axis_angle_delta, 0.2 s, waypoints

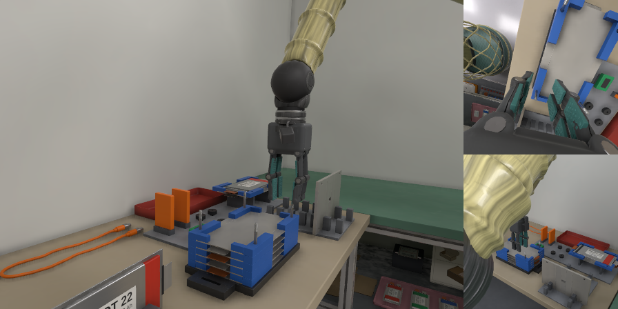R 656 -54 970, -1 0 -100, 96 -27 -1, 40. Base. Camera 596 612 1130, 27 -96 -13, -96 -27 3

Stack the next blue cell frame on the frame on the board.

position: 0.0 0.1 -0.9; rotation: -0.89 -0.45 0.00 0.5; gripper: 4.0
base: 0.0 0.0 0.0
